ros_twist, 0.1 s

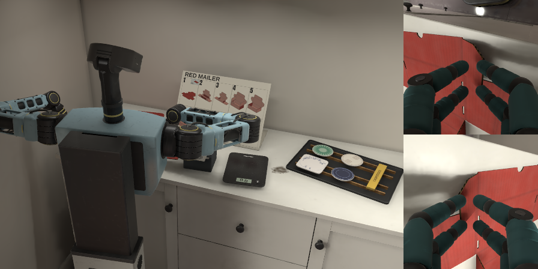R 392 -13 56, 2 51 -86, 2 86 51, 7, tips 19 -13 132, 19 11 131, -19 10 131, -19 -13 132. L 400 308 55, -1 -51 -86, 3 86 -51, 8, tips 19 14 132, 19 -10 131, -19 -10 131, -19 15 132. Base. Camera -1089 -471 1056, 85 14 -51, 17 -99 1

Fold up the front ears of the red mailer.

right_twist: {linear: {x: 0.006, y: 0.088, z: 0.051}, angular: {x: 0.02, y: 0.00, z: 0.00}}
right_gripper: {position: 0.000}
right_thumb: {thumb_x: 0.000, thumb_y: 0.000, thumb_z: 0.000}
right_index: {index_x: 0.000, index_y: 0.000, index_z: 0.000}
right_middle: {middle_x: 0.000, middle_y: 0.000, middle_z: 0.000}
right_ring: {ring_x: 0.000, ring_y: 0.015, ring_z: -0.004}
left_twist: {linear: {x: 0.001, y: -0.081, z: 0.050}, angular: {x: 0.00, y: 0.00, z: 0.00}}
left_gripper: {position: 0.000}
left_thumb: {thumb_x: -0.001, thumb_y: -0.016, thumb_z: -0.010}
left_index: {index_x: 0.000, index_y: 0.000, index_z: 0.000}
left_middle: {middle_x: 0.000, middle_y: 0.000, middle_z: 0.000}
left_ring: {ring_x: 0.000, ring_y: -0.013, ring_z: -0.004}
cmd_vel: {linear: {x: 0.000, y: 0.000}, angular: {z: 0.00}}
